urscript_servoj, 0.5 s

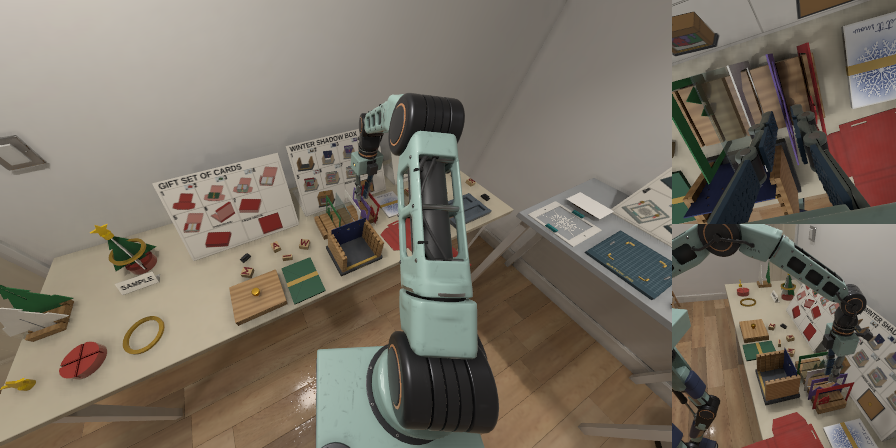R joints 5 54 9 67 -8 60 -18, 659 -4 135, 0 1 -100, 37 -93 -1, 20. Torso joints 405. Base. Camera -3 131 737, 65 -3 -76, -5 -100 0
servoj([0.0931, 0.9450, 0.1524, 1.1663, -0.1321, 1.0408, -0.3098])
rq_move(218)
set_torso([0.405])
set_base([0.000, 0.000, 0.0000])

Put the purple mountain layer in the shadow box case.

servoj([0.0838, 0.9685, 0.1443, 1.1747, -0.1396, 1.0092, -0.3006])
set_base([0.000, 0.000, 0.0001])
